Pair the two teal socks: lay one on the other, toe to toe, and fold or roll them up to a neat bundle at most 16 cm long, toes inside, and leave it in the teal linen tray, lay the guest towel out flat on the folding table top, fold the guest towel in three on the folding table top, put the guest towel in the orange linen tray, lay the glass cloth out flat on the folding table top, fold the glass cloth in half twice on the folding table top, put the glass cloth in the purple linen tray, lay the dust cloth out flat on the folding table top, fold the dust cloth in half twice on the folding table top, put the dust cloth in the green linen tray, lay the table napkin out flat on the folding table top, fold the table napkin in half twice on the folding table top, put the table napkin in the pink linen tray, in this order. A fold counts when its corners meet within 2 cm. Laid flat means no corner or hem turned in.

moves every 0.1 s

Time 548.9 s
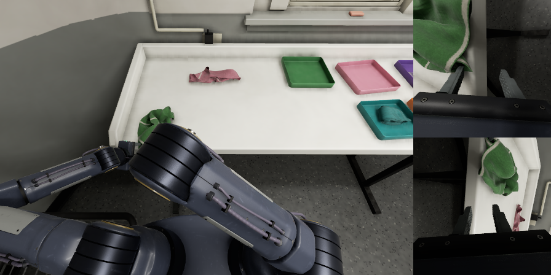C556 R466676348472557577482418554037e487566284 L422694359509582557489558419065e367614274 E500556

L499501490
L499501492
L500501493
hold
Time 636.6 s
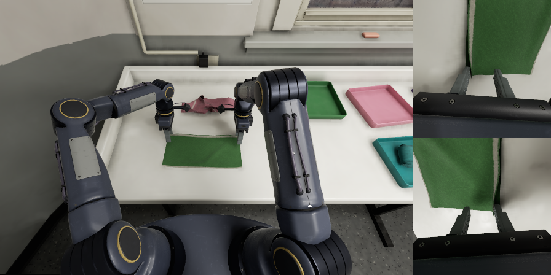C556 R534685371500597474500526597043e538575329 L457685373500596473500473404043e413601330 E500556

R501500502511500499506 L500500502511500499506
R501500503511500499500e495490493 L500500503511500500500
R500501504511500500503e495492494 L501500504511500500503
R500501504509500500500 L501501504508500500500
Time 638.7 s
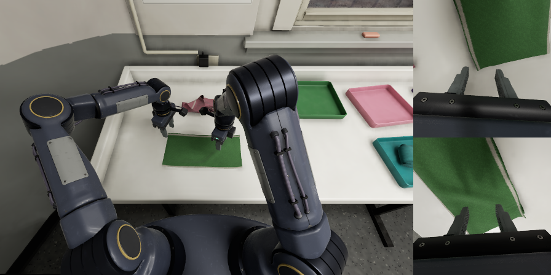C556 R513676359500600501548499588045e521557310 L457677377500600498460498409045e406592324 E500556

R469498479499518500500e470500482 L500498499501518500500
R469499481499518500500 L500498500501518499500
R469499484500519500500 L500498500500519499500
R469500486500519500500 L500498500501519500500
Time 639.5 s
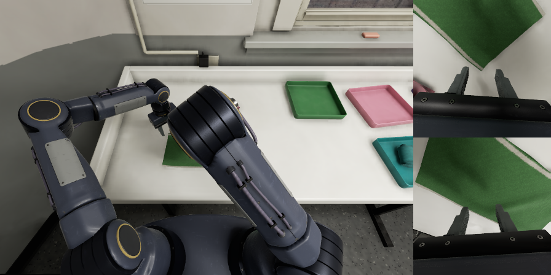C556 R487676348501600501585499552048e499560295 L457677377501600500419501442048e404594324 E500556

R471502493500516499495 L501501499501518499495
R471502494500516499494 L501502499501518499494
R471503494501516500500 L501503500500518499500
R470505494501517499500e478519487 L501503500500519499504e497510501
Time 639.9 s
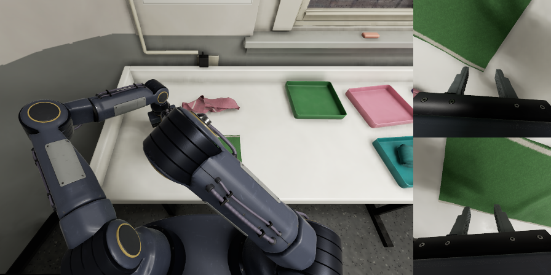C556 R474677346503600501595497531042e491566290 L457679377503600500406502465042e403596324 E500556

R470506495500517499500e478521488 L501504499501519499500
R470506496500516499500 L501505499501518499500
R470506497501516500500 L501505499501518499500
R472506497501516500500 L501504499500517499500
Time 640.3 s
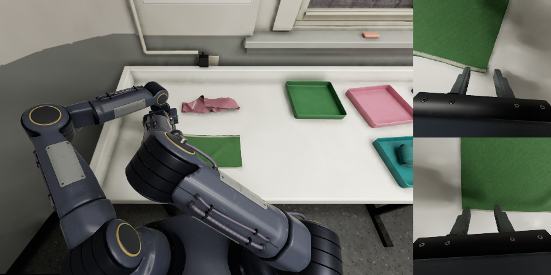C556 R462680345504600500600496507042e482574285 L457681377504600500400504491042e402599324 E500556

R477505498500513500500 L501503499500514499500
R484504499500509500500 L501503499500510500503
R493502499 L501501499501505500500
L502500499501502500496
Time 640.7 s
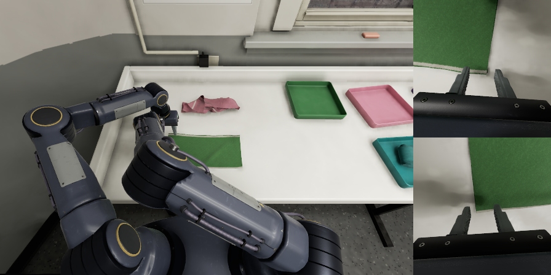C556 R456682345505600500600495496042e479579285 L457682377505600499400505503045e402601324 E500556

L501499499
hold
L501499499500500500506
L501499499500500500515
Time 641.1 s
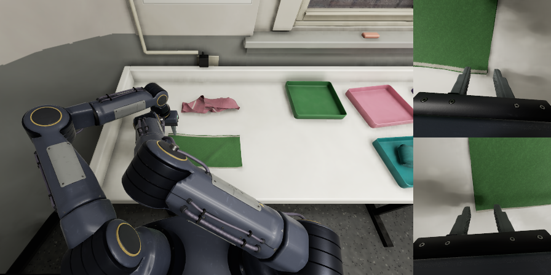C556 R456682345505600500600495496042e479579285 L457682377505600500400505504041e402600324 E500556

hold
hold
L501499499500500500496
L501499499500500500492
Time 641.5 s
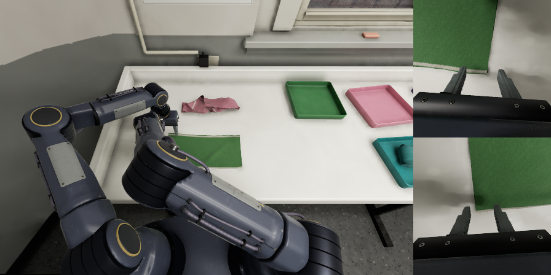C556 R456682345505600500600495497042e479579285 L457682377505600500400505504057e402600324 E500556

L502499499
L502499499500500500492
hold
L501499499500500500492
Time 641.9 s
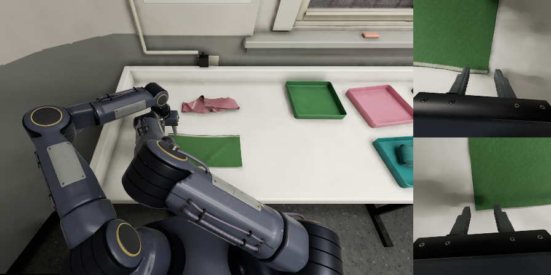C556 R456682345505600500600495497042e479579285 L458682377505600500400505504041e402601324 E500556

hold
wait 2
R500502499 L500501499
R500504500500501500500 L500503499
R500507500 L501506499500500501500
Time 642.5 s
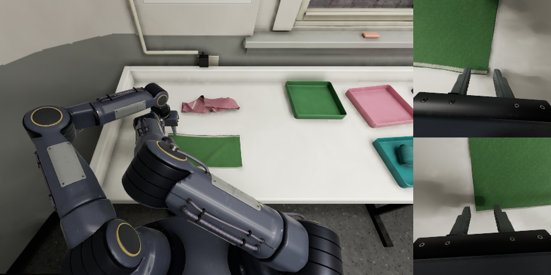C556 R456683345505600500600495496042e479580285 L457683377505600500400505504041e402601324 E500556

R500509500 L501508499
R500510500 L501509499
R500509500501501500500 L500508499
R500507499 L500506499e499508501
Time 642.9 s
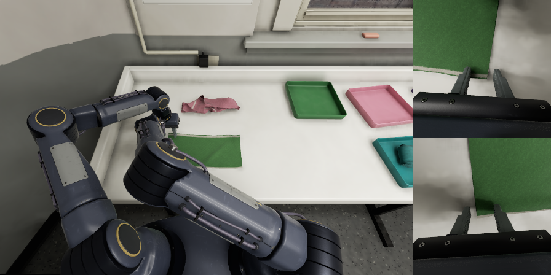C556 R455687345505600500600495495042e478583286 L457687377504600499400504504041e403603325 E500556

R500505499 L501504499
L501502499
hold
hold
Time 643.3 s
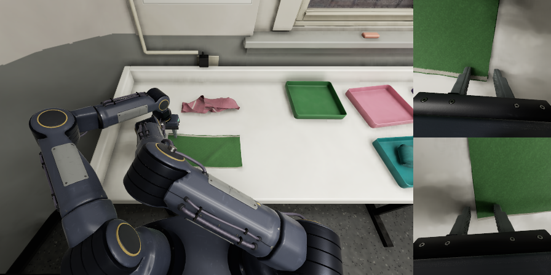C556 R455688345505600500600495495042e478584286 L457688377504600499400504504041e402604325 E500556

hold
R501500499 L501500499
R501502499 L501502499
R501504499 L501503499
R501504499 L501503500
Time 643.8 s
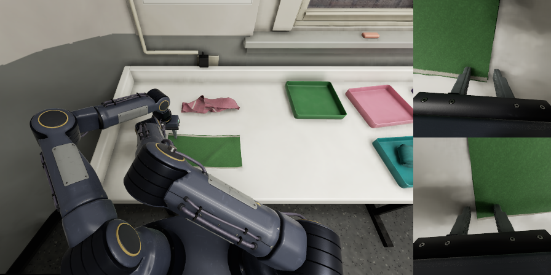C556 R455689345505600500600495495042e478584287 L457689377504600499400504504041e402605325 E500556

R501505499 L501504499
L501505499
R501504499
hold
L501504499
hold
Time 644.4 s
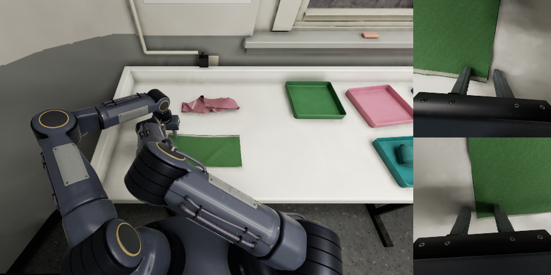C556 R455689346504600500600496495042e478584288 L457689378504600500400504504041e402605326 E500556

R501503499 L501503499
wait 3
R501503499500500500500 L501503499500501500500
hold
L501503499500501500500
R501503499500500500500
R502504499500500500495 L501504499500501500496
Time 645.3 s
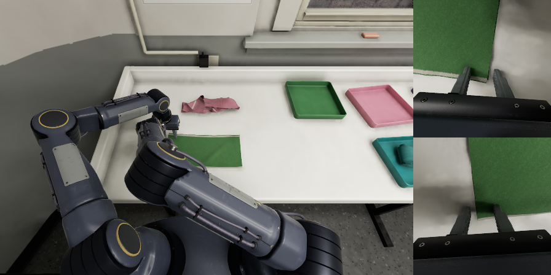C556 R455689346504600500600496495042e478584288 L457689378505600500400505504041e402605326 E500556

L502504499
R503503499500500499491 L503503499500501500492
R504503499 L504503499
R505503499 L503503499
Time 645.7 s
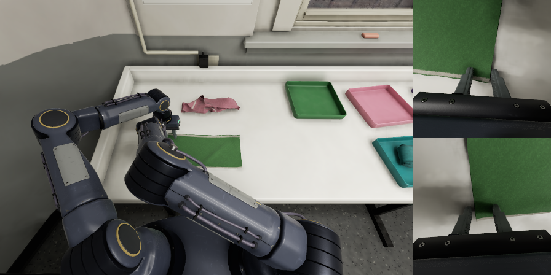C556 R455689346504600500600496495033e478584288 L458689378505600500400505505033e403605326 E500556

L503503499500500500500
hold
hold
L501504498
R504504499499500499500 L501504497500500499500
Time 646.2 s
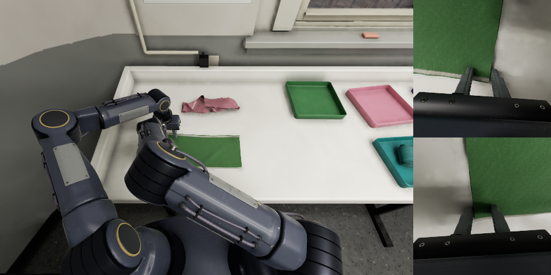C556 R456689346504600500600496495033e478584287 L458689378505600500400505505032e403605326 E500556

R504504499499500499497 L501504496499500498497
R505504499 L502504496
R506504499500500499504 L503504496499500499493
R506504498500500498505 L504504496
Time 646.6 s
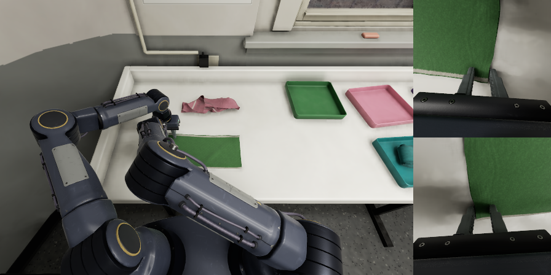C556 R456689346505600500600495495027e478584288 L458689378507600500400507505027e402605325 E500556

R505504498500500498505 L506504496499500498495
R506504498
R507504498499500498504 L506503497499500498494
R507504498 L507503496
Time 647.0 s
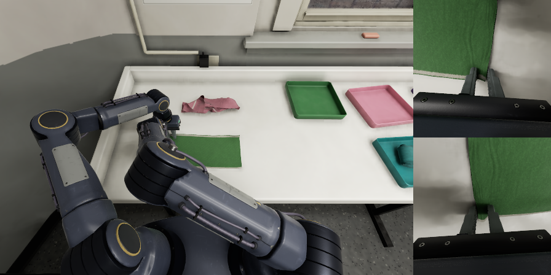C556 R457689346507600500600493495020e478584287 L459689377508600499400508505019e402606325 E500556

R506504498500500498500 L506503498500499498500
hold
L505503498500500498500
hold
hold
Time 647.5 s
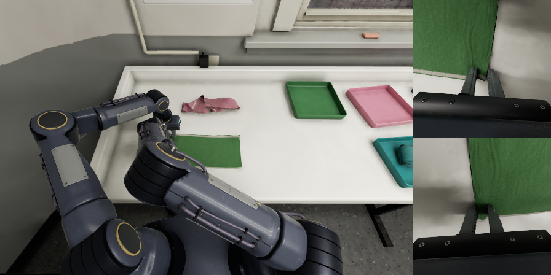C556 R458689345507600500600493495020e478584287 L460689377509600500401509505020e402606325 E500556

R506504498499500498504 L506503498499500499495
R508504498499500497500 L508502498499500498500
R510504498499500496492 L510502498500500498492
R510503498 L509502498
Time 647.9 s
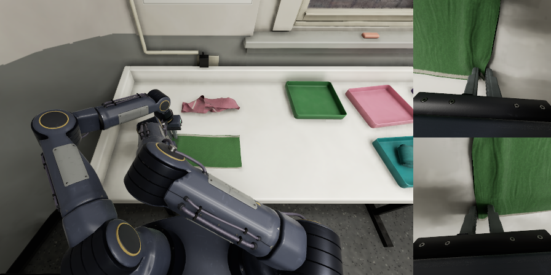C556 R459689345509600499599491495014e478584287 L462689377510599499401510505012e403606325 E500556

R509503498 L506502498500501499495
R507503498499500499494 L505502499
L503502499500500500497
R504504498500500500497
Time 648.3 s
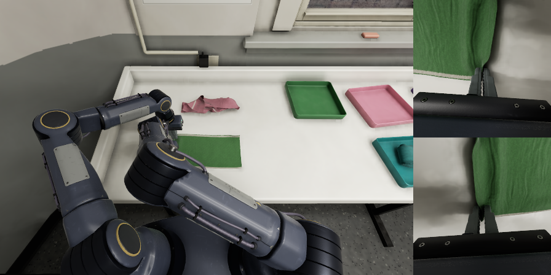C556 R460689345510599499599490495008e478584287 L463689377511599499401511505003e403606326 E500556

L502503499
R502504497
R502503498
R502503498499500500497
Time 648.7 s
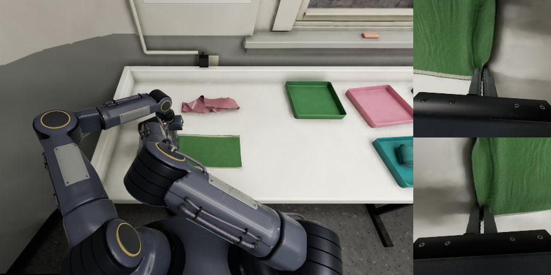C556 R460688346511599500599489495005e478584287 L463689377511599499401511505003e403606326 E500556

L501502499
hold
hold
R501503497 L501503499
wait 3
R503500497 L502499500
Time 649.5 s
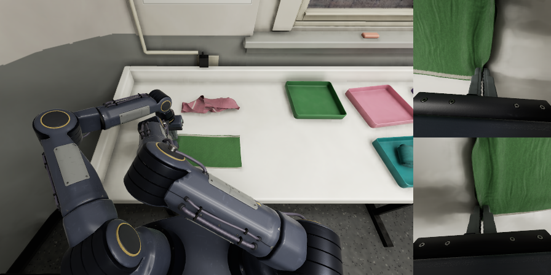C556 R460688346511599500599489495004e478584287 L463689377511599499401511505003e403606326 E500556

R505497496499500501500 L503495500500500501500
R507493496499500502500 L506489500501499503500
R508490496500500504500 L508485500501499504500
R510487496500500505500 L510483500501500505500
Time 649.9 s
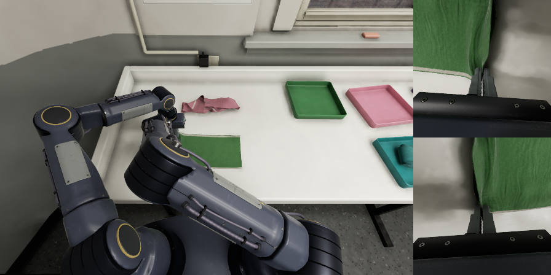C556 R463685345507600500600493495003e480579286 L465685376507600499400507504003e405603326 E500556

R511486496500500505500 L510484500501500505500
R512486496500500505500 L511485500501500505500
R512487496500500506500 L512486500501500506500
R513487497500500506500 L513486500501500506500
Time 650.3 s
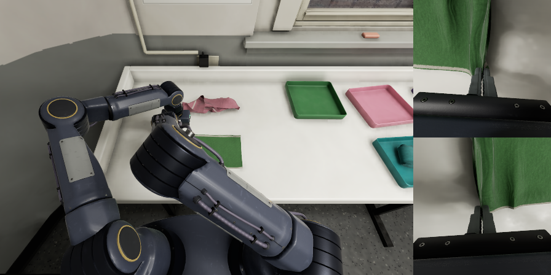C556 R468679344499600500600501495003e485571287 L469679376499600500400499505003e411598329 E500556

R513488497499500505500 L514487500501500506500
R511491497499500504500 L512489500501500505500
R508494498499500503500 L509493501e511500505
R505497498 L506496501500500502500
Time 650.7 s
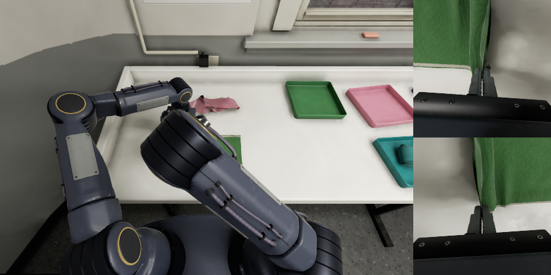C556 R471676344493600500600507495003e490564288 L473676377494600500400494504003e416595331 E500556

L503498500
hold
R501500497
hold
R503499497500500501500 L502498500
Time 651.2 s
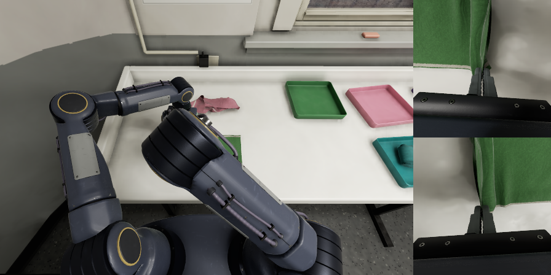C556 R471676344493600500600507495003e491564288 L473675376493600499400493505003e417596331 E500556

R505497497500500502500 L505496500501500502500
R509495498500500504500 L510494500502500503500
R513494498500500505500 L514492500502500505500
R515493498499500506500 L515491500501500506500
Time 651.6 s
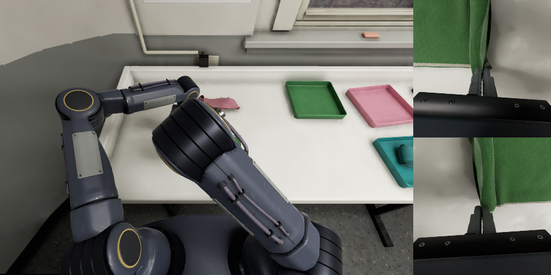C556 R475674344488599501599512495003e495560290 L477673376488599500401488504003e421594332 E500556

R515492498499500506500e518487508 L516491500501500506500
R516492499500500506500 L516491500501500506500
R515492499500500506500 L515491500501500506500
R516492498500499506500 L515491499501500506500
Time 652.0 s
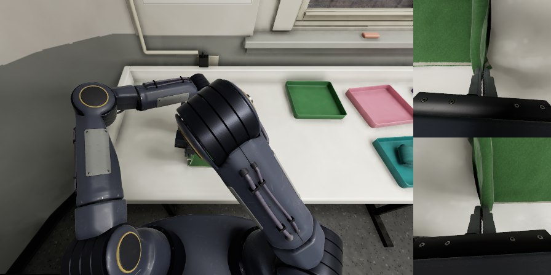C556 R481671344479598501598521495003e503555293 L483670376480598501402480504003e430592335 E500556

R516491498500499506500 L516491499501500506500
R514492498500500505500 L514492499501500506500
R511494498500500504500 L511494499501500504500
R506496498500500503500 L507496499501500502500e509503502
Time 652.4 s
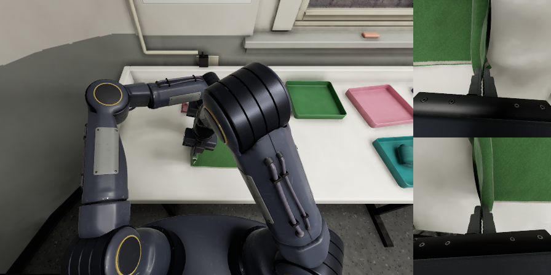C556 R486668344473596501596527495003e512550295 L487668376473596501404473504003e438591336 E500556

R503498498
hold
hold
hold
B500496500
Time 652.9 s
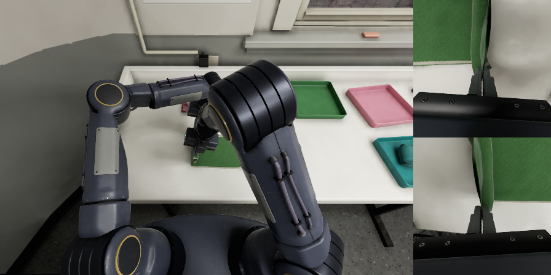C556 R487668344472596501596528495003e513550296 L488667376473596501404473504003e439591336 E500556

B500484500
B500469500
B500460500
B500461500
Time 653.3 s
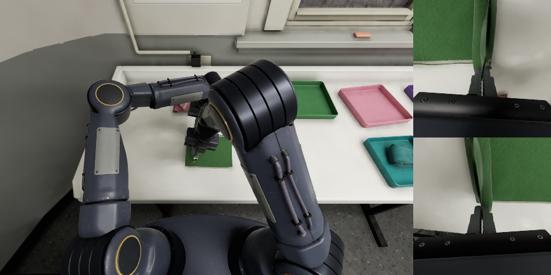C556 R487668344472596501596528495003e514550296 L489667376473596501404473504003e439591336 E500556

B500472500
hold
hold
hold
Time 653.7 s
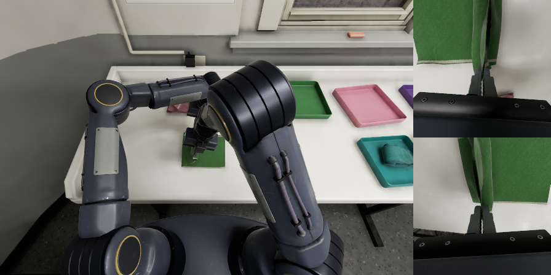C556 R486668344472596501596528495003e514550296 L488667376473596501404473504003e439591336 E500556

hold
L503499499500501501500
hold
hold
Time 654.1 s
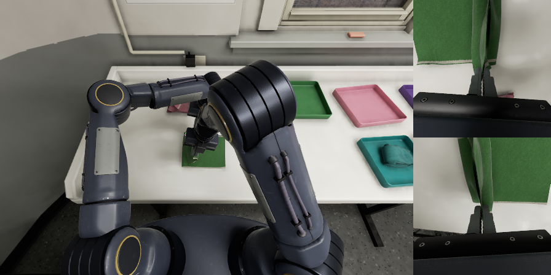C556 R486668344472596501596528495003e513550296 L488667376472596501404472505003e439591336 E500556

hold
R503501499500500501500 L503501499500500501500
R507503499501500503500 L507504498500500503500
R512507499501500505500 L512508498500500505500
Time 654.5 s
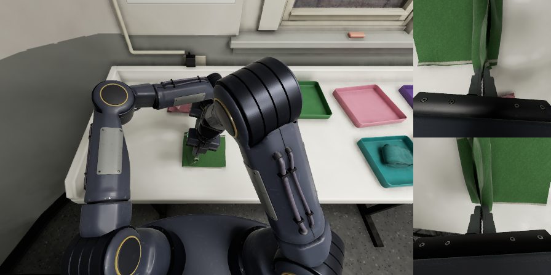C556 R488669344470595502595530495003e516550297 L490668376471596501404471505003e441592337 E500556

R515510498501500506500 L515510497500500506500
R516511498501500506500 L516511497500500507500
R516511498501500506500 L516512498499500507500
R516511499501500507500 L516512498499500507500
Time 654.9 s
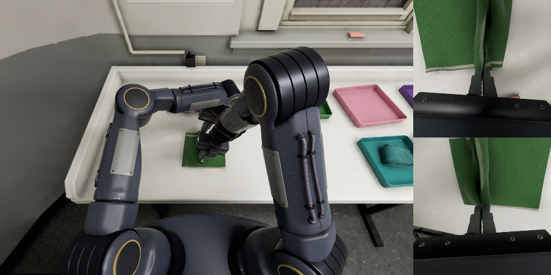C556 R495674344461592503592539496003e526550305 L496674375461592500408461505003e452596338 E500556

R516511499500500506500 L516511498500500506500
R517511498500500505500 L516511498501500506500
R516510498501500505500 L516511498500500505500
R517510498501500505500 L516511497500500505500
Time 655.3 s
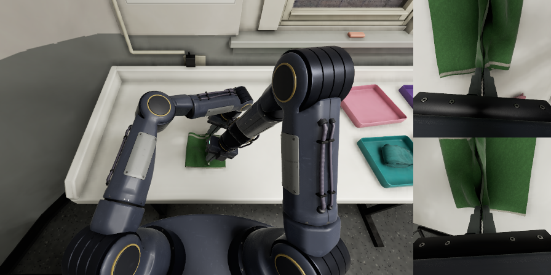C556 R501679343454589504589546496003e539553313 L503678375454589499411454505003e464601337 E500556

R516510498501500505500 L516511497500500505500
R516511498501500505500e526512513 L516512497500501505500
R515510498500500505500e523512512 L515511497500501504500
R511508497500500504500 L511509498501500503500
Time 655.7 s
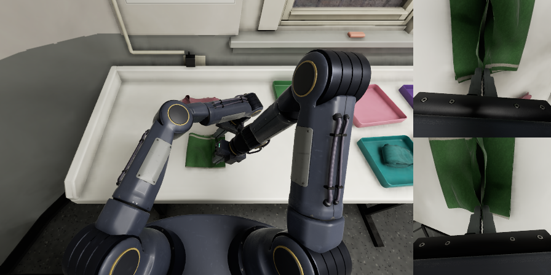C556 R508683343448585504585552497003e551558318 L509683374448585499415448506003e475607335 E500556

R508506498 L507506499501500502500
R504503498500500501500 L503503499500500501500
hold
R499500499
hold
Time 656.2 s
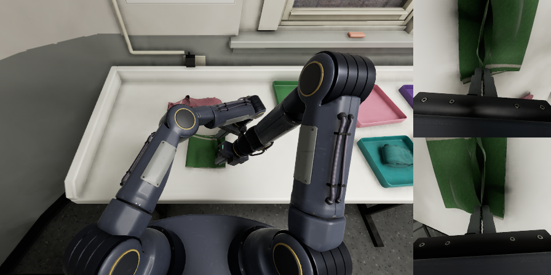C556 R509684343447584504584553497003e555560320 L511685374447585499415447505003e479610334 E500556

hold
hold
R499499499
L498499499
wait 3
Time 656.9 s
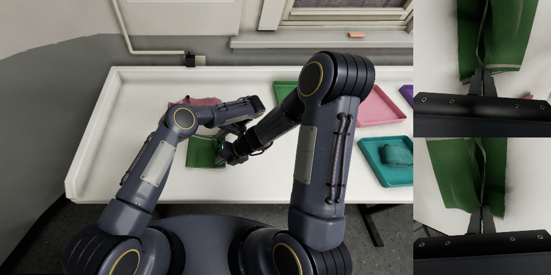C556 R509684343447585504584553496003e555560320 L511685374447585500415447505003e479610334 E500556

hold
R498498499500499497515 L498497499500500498514
R497496499500499494522 L497495499500500495522
R496495499500500491500 L496495499500499492500e478494507
